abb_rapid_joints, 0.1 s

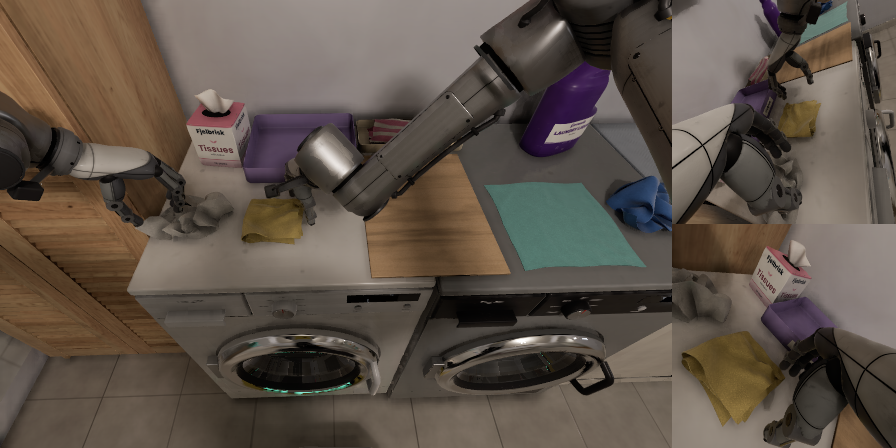R joints 107 29 -122 112 36 -45 119, 610 72 65, 4 2 -100, 93 36 4, 71, tips 11 7 134, 25 95 135, 6 95 135, -11 94 132. L joints 107 94 -122 132 94 -25 -1, 521 315 137, 0 0 -100, -62 79 0, 49, tips 13 -19 134, 25 -83 136, 7 -83 135, -11 -84 131. Torso joints 706. Base. Head 0 49. Camera 133 3 552, 66 0 -75, 0 -100 0
T_ROB_R: MoveAbsJ [107.3,28.9,-122.3,111.9,35.6,-44.9,119.0], vmax, fine, tool0;
T_ROB_R: g_MoveTo 71.0;
T_ROB_R: Set_thumb [11.5,7.3,134.0];
T_ROB_R: Set_index [24.8,94.5,135.4];
T_ROB_R: Set_middle [6.1,94.6,135.2];
T_ROB_R: Set_ring [-11.4,93.9,131.9];
T_ROB_L: MoveAbsJ [107.4,94.1,-122.4,132.2,93.7,-25.1,-0.7], vmax, fine, tool0;
T_ROB_L: g_MoveTo 48.5;
T_ROB_L: Set_thumb [13.3,-18.5,134.3];
T_ROB_L: Set_index [25.0,-83.1,135.6];
T_ROB_L: Set_middle [6.9,-83.4,135.3];
T_ROB_L: Set_ring [-11.5,-84.3,131.4];
Set_torso [705.9];
Set_base [0.0,0.0,0.0];
Set_head [0.0,48.8];

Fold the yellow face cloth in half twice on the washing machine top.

T_ROB_R: MoveAbsJ [107.1,29.1,-121.9,112.0,36.1,-45.1,118.4], vmax, fine, tool0;
T_ROB_R: g_MoveTo 74.1;
T_ROB_R: Set_thumb [11.0,5.7,133.9];
T_ROB_R: Set_index [25.0,96.2,135.4];
T_ROB_R: Set_middle [6.1,96.3,135.2];
T_ROB_R: Set_ring [-11.3,96.8,131.8];
T_ROB_L: MoveAbsJ [107.3,94.0,-122.4,132.2,93.4,-24.9,-0.6], vmax, fine, tool0;
T_ROB_L: g_MoveTo 48.9;
T_ROB_L: Set_thumb [13.5,-18.5,134.3];
T_ROB_L: Set_index [24.9,-82.8,135.6];
T_ROB_L: Set_middle [6.9,-82.9,135.3];
T_ROB_L: Set_ring [-11.4,-84.0,131.4];
Set_torso [707.2];
Set_base [0.0,-0.1,0.0];
